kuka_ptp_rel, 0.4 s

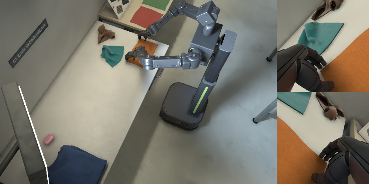R joints 71 34 -102 89 34 -54 79, 585 -132 833, 1 0 -100, 100 1 1, 36, tips 13 15 104, 17 64 105, 3 64 105, -10 65 102, -23 66 92. L joints 85 26 -122 86 39 -47 94, 592 113 833, 1 0 -100, -100 0 -1, 37, tips 12 -15 104, 17 -64 105, 3 -64 105, -11 -64 103, -23 -66 92. Torso joints 760. Base. Camera 50 1347 2641, 17 -46 -87, -92 -39 3

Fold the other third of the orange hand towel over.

R: PTP_REL {A1 -1.13, A2 -0.40, A3 0.22, A4 -1.74, A5 -1.42, A6 1.34, A7 0.22}
R: GRIP(36.7)
L: PTP_REL {A1 -1.46, A2 -0.69, A3 0.30, A4 -1.72, A5 -1.73, A6 0.56, A7 0.72}
